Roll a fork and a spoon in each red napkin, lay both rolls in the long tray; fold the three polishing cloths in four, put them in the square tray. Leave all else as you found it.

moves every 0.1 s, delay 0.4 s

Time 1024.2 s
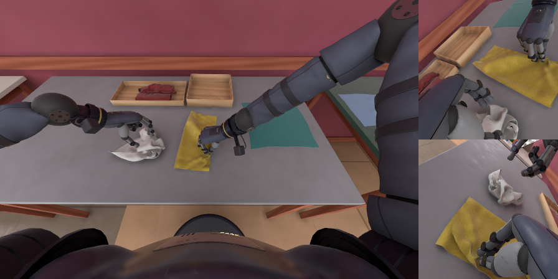C554 R495625326490599501401490511000t514540625i524549625m506551626r490543556l478542551e570517311 L438602325518598489441502419044t515483624i523423625m507423625r490460566l479461559e360547254 E500554

Rt501490499i501514500m500513499r500498505l501497505
Rt501485500i500516501m500515500r500498509l501498507
Rt500486501i499513500
hold
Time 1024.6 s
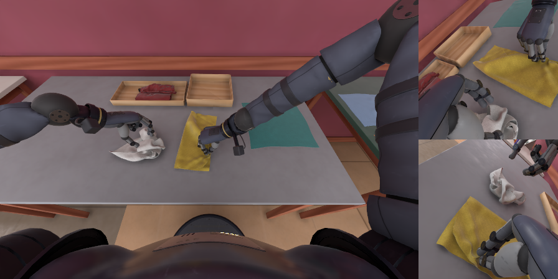C554 R496626326493600501401493511000t514540625i524550626m506552625r490543556l478542551e571518311 L438602325518598489441502419044t515483624i523423625m507423625r490460566l479461559e360547254 E500554

Rt500498500r500500502l500500502
Rl500500501
hold
hold
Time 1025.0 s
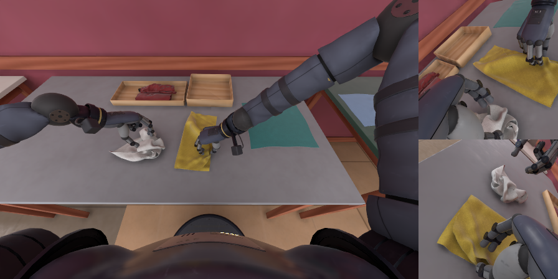C554 R496626326495600501401495511025t515527625i524567626m506568625r490540565l479539558e569517311 L438602325518598489441502419044t515483624i523423625m507423625r490460566l479461559e360547254 E500554

R504499499
R508498499e509499498
R511496498500501500500e514499496
R511493497500503500500e515497494
R509490498500504500500e513493493
